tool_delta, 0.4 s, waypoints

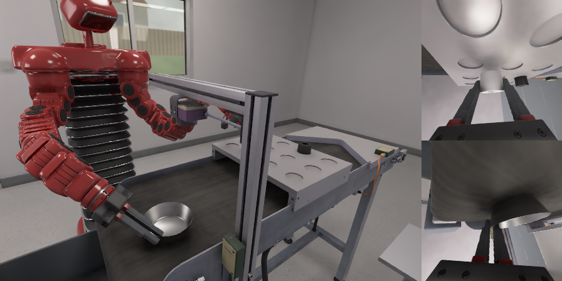R -118 380 381, 80 58 -13, 35 -27 90, 6. L 194 291 767, 64 60 -48, 60 0 80, 49. Camera 1235, 1 35 93, 100 -2 0

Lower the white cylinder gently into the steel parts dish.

R500500500500500500501 L526345481516500511494
